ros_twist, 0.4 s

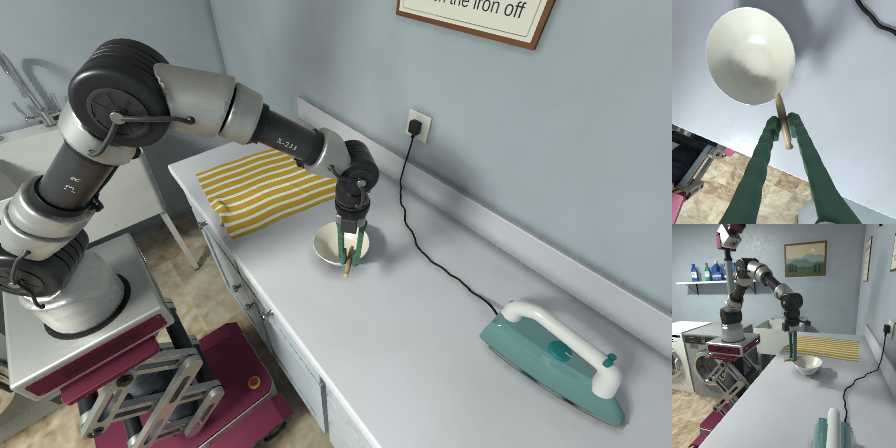R 552 -293 121, 0 1 -100, 64 -77 0, 11. Camera 237 -630 707, 44 54 -71, 78 -63 0

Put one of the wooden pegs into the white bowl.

twist: {linear: {x: 0.109, y: 0.186, z: -0.018}, angular: {x: 0.01, y: 0.00, z: 0.21}}
gripper: {position: 0.000}
